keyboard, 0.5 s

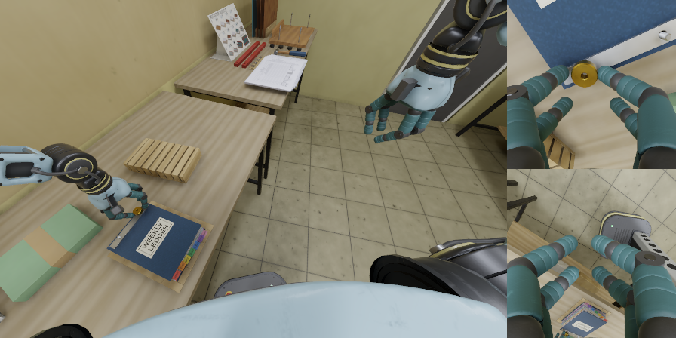R 290 255 288, 0 100 0, 34 0 -94, 12, tips 18 -21 131, 19 8 131, -19 8 131, -19 -21 131. L -375 491 214, 0 100 0, -72 0 -70, 26, tips 19 13 131, 19 -30 132, -19 -28 131, -19 28 131. Base. Camera 571, 0 80 59, 100 0 0

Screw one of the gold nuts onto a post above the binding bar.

L> x21 thumb 0 -16 -7 index 0 13 -2
